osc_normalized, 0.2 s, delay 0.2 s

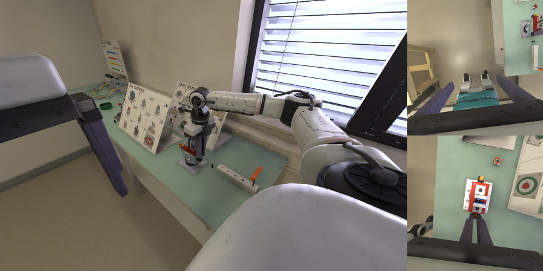R 461 -445 92, 0 0 -100, -1 -100 0, 11. L 304 -25 363, 0 0 -100, 0 -100 0, 128. Base. Head -50 35. Camera 127 -67 544, 53 -63 -57, -77 -64 0

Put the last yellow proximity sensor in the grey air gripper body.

[0.000, 0.000, -0.010, 0.000, 0.000, 0.000, 0.89, 0.000, 0.000, 0.000, 0.000, 0.000, 0.000, -1.00, 0.000, 0.000, 0.000, 0.000, 0.000]
